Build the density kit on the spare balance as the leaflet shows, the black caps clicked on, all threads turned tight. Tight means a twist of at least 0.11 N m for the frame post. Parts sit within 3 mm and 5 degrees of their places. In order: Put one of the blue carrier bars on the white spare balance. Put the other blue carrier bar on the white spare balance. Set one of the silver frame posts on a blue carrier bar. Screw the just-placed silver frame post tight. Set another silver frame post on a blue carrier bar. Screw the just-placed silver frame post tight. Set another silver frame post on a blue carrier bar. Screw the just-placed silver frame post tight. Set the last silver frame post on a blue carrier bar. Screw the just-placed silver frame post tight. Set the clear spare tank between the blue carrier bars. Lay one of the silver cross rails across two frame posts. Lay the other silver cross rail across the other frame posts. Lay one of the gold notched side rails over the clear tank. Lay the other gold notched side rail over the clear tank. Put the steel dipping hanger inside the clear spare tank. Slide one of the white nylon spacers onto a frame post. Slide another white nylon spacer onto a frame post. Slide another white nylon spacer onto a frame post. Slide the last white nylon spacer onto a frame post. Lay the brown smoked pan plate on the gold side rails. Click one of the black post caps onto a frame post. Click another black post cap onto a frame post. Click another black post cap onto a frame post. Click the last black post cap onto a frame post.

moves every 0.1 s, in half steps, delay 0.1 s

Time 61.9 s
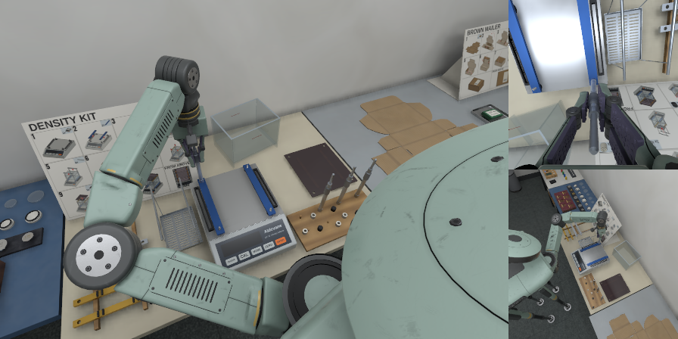C549 R462634374500600500403500474013e443602291

hold
hold
hold
hold
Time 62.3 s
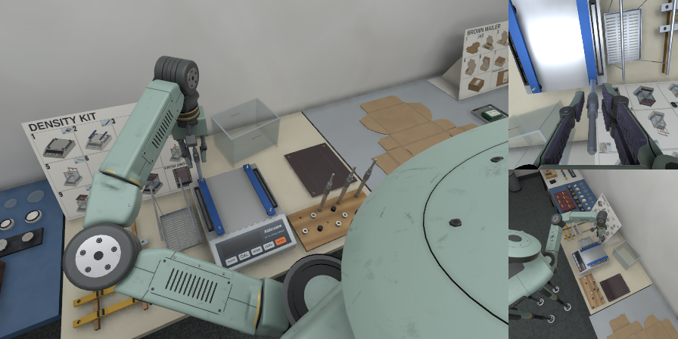C549 R461634374500600500403500474034e443603291

hold
R500492500500498500500
R500480500500492500500
R500456500500480500500
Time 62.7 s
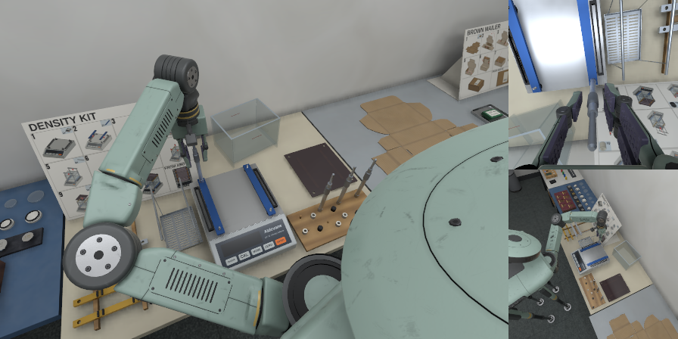C549 R461632374500600500404500472033e444601291

R500428500500466500500
R502416501500460500500
R502416501500460500500
R508436499500466500500
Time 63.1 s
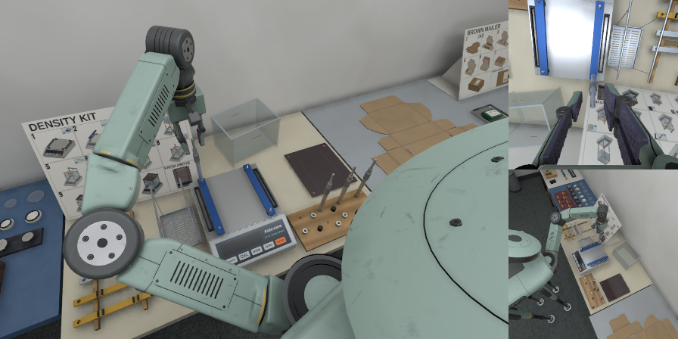C549 R461617374500600500414500450033e447594292

R524458496500468500500
R550482492500464500500e518468491
R580502488500456500500
R602512483500450500500
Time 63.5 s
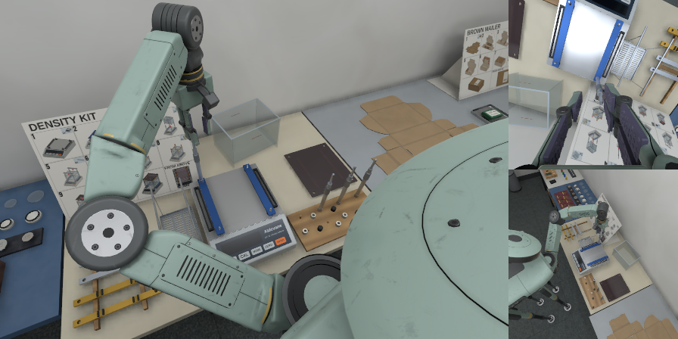C549 R472610373500600500434500425033e452584291

R613514482500446500500e509486505
R619516481498444499500e504502524
R619518481500444497500e502508535
R619518481500442497500e507506542
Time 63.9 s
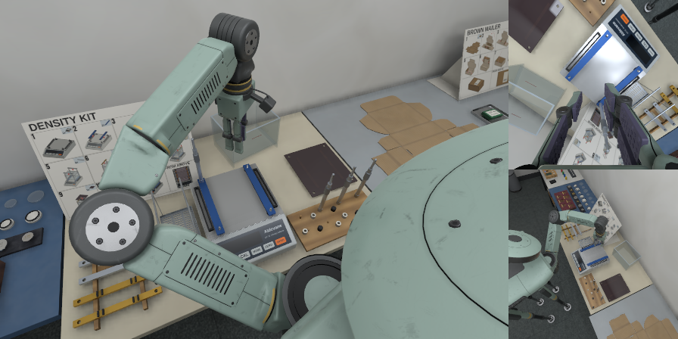C549 R498614369499600500471500404033e454582295

R620516480498442499500e510512560
R619516481500444500500e517512568
R619518481501444498500e523514576
R623518479500442497500e532510581
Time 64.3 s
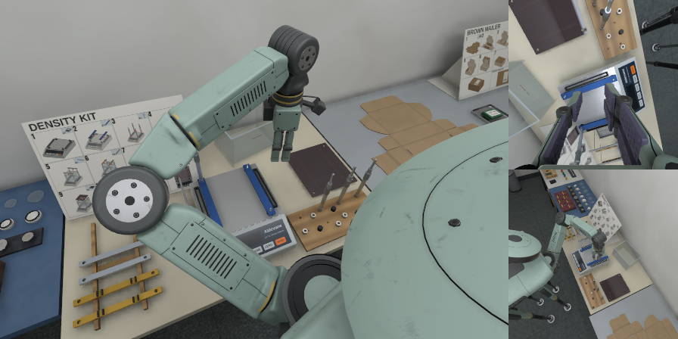C549 R524617364499600500514501401033e458584309

R625518481500442497500e543510590
R612520483498446499500e548508581
R598526485498454499500e547508569
R574528488501464498500e537514556
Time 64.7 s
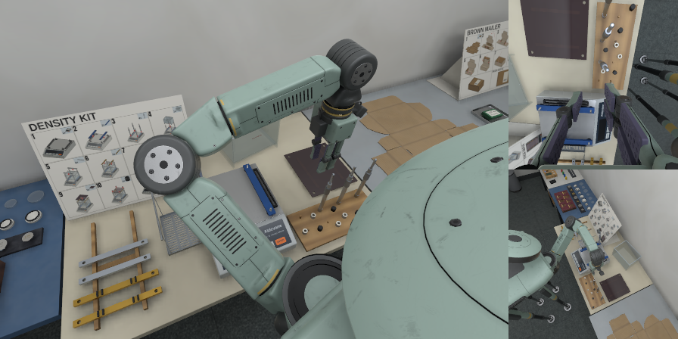C549 R548622360499600500552500414033e468584326

R541528495501480498500e517528542
R514522499e503530528
R503512500500498497500e499520514
hold
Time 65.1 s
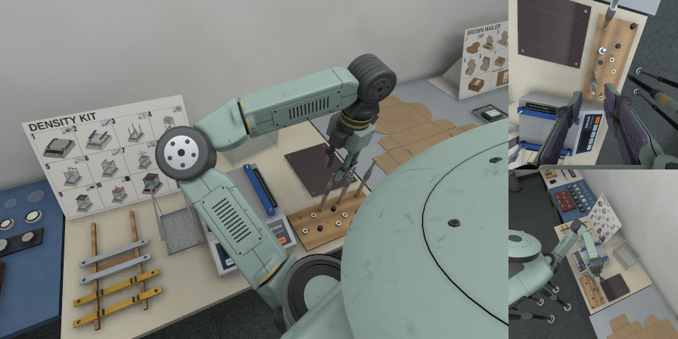C549 R554626360500600500559500420033e471589333

R500500500500500500500
R500500500
R500504500
R500514500
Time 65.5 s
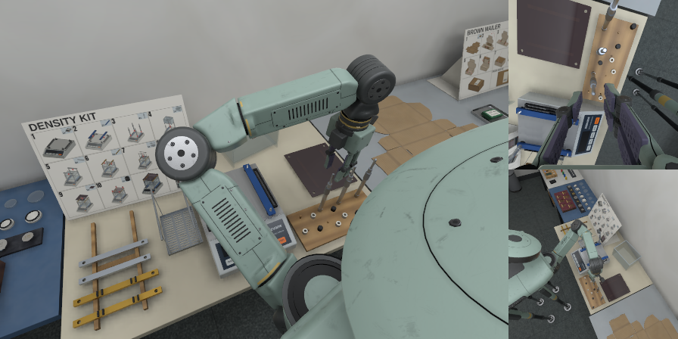C549 R554627359500600500559500420033e471589333

R500530500
R500548500
R500562500
R500568500
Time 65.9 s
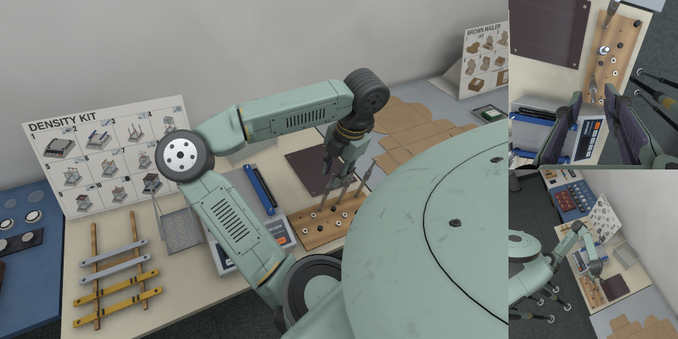C549 R554637359500600500559500420033e469593334

R500562500
R500548500
R500534500
R500522500
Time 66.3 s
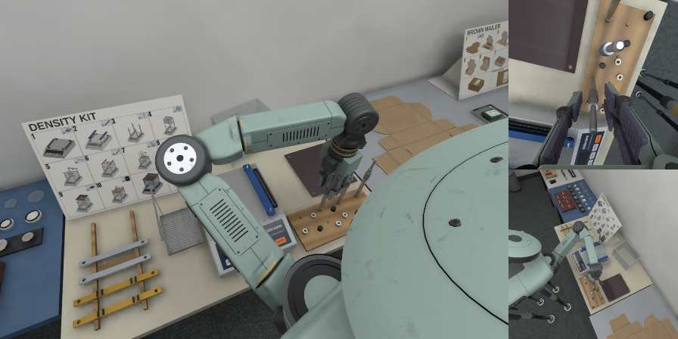C549 R554648360500600500559500420033e468597335

R500514500
R500506500
hold
hold
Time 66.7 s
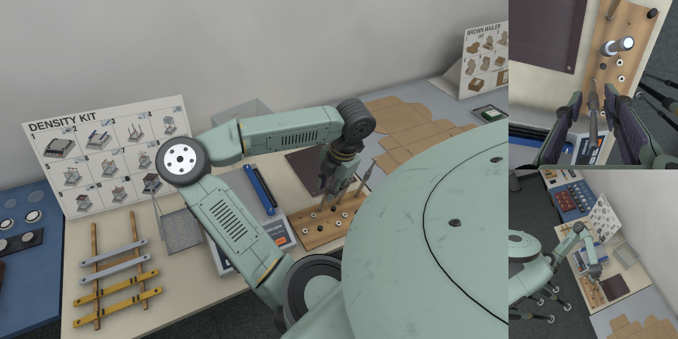C549 R554650359500600500559500420033e467598335

R500498500500500500466
hold
R500500500
hold
hold
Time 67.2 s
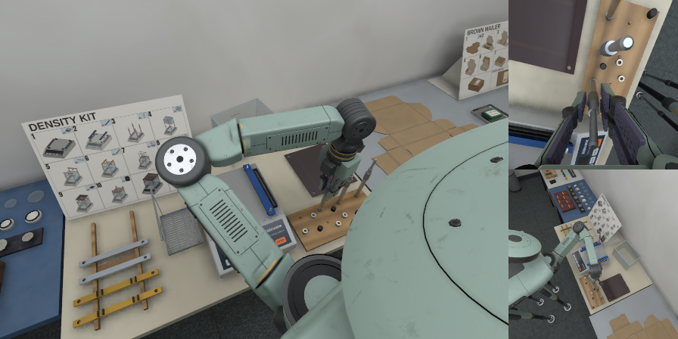C549 R554650359500600500559500420014e467598335

hold
hold
hold
hold
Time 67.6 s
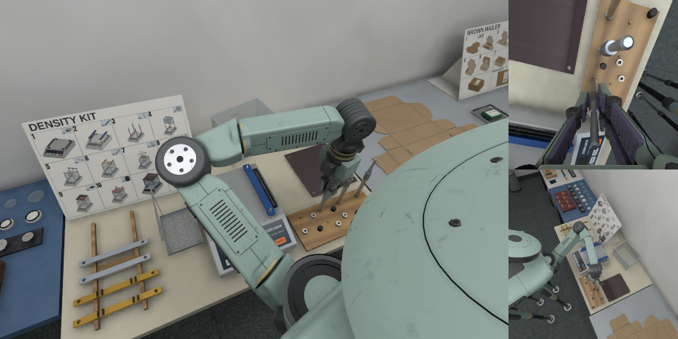C549 R554650359500600500559500420014e467598335

hold
R500488500
R500474500
R496460499500494500500
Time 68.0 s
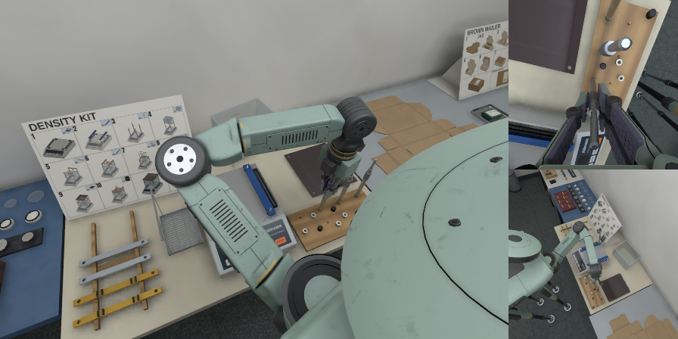C549 R554648359500600500559500420013e467598335

R488456495500486500500
R471462492500464500500
R453470485500440500500
R437474476500422500500e458490437
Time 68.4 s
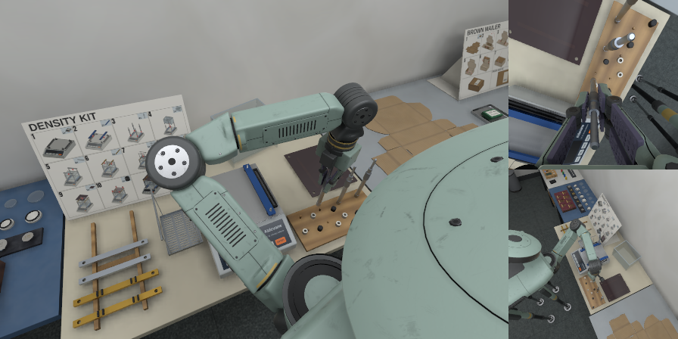C549 R548639358500600500579500439013e464591326

R428472474499410502500e452502432
R424472476497404500500e457486413
R421472474499402502500e463476400
R420474471499402502500e464494411
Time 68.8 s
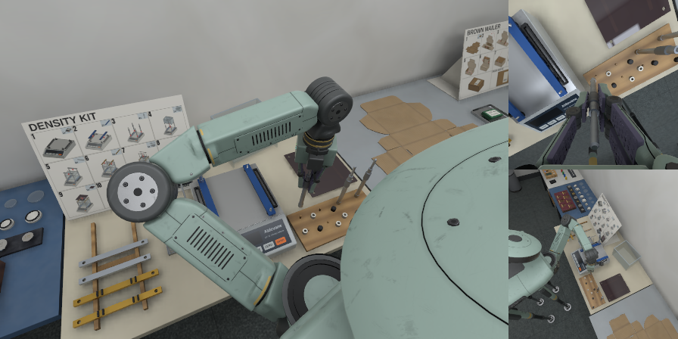C549 R531633352500600500600500505013e454589308

R422476472499402502500e471496409
R422480475499404502500e484480396
R423482473500404500500e491482394
R422484475500404500500e487502412
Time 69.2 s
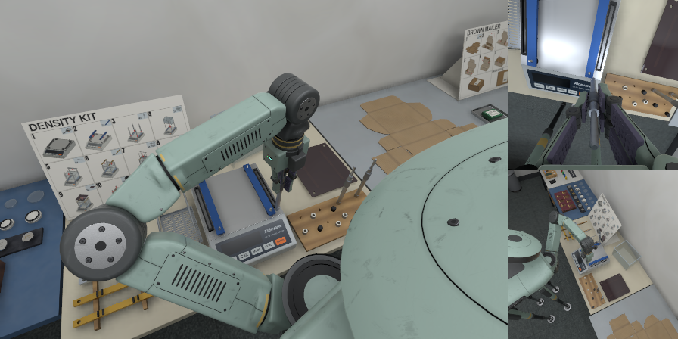C549 R516628347500600500577500564013e450588291

R418488474499402502500e495500411
R421492474499404502500e509486404
R420494471499404502500e516486405
R419496472500404500500e508506421
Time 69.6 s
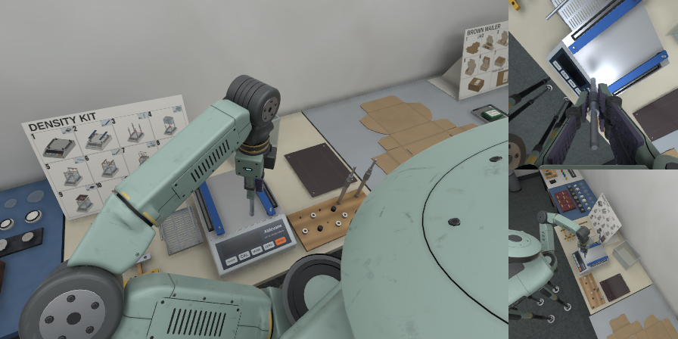C549 R496626340500600500504500600013e450586265

R419500475500406500500e511506429
R431504477499418502500e517498439
R448506481499436502500e513500456
R468514489499460502500e505504475
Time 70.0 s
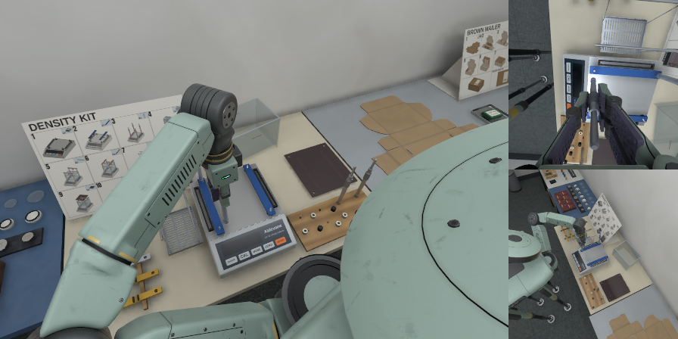C549 R482626335500600500449500586013e452587254

R483518496500480500500
R494512498
hold
hold
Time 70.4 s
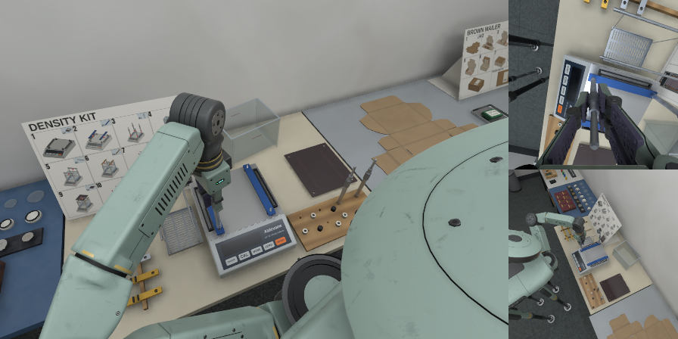C549 R479629334500600500438500578013e452588250

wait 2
R500504503
R500506503
R502508501
R500510500
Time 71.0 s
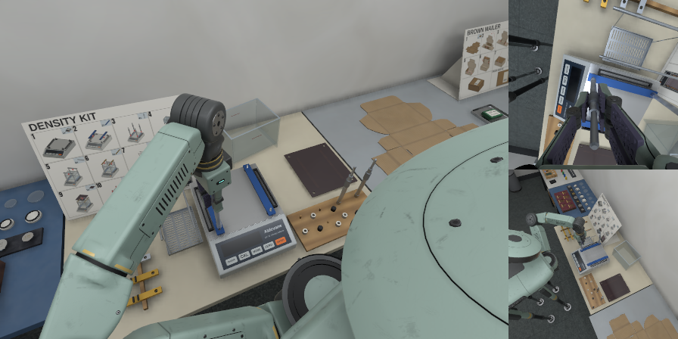C549 R479630334500600500438500578013e452588250

R500510500
R500510500
R500508500
R500506500
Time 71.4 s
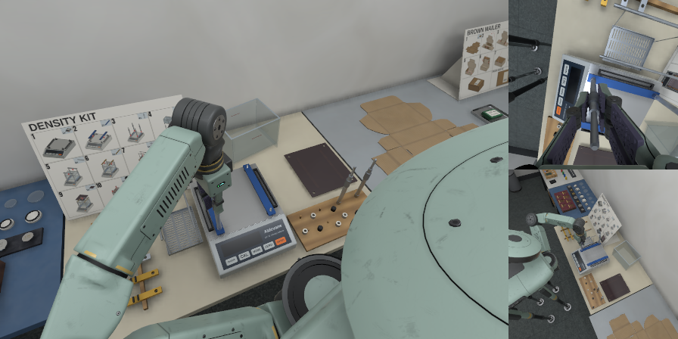C549 R479632334500600500438500578013e452589250

R500500500
hold
hold
hold
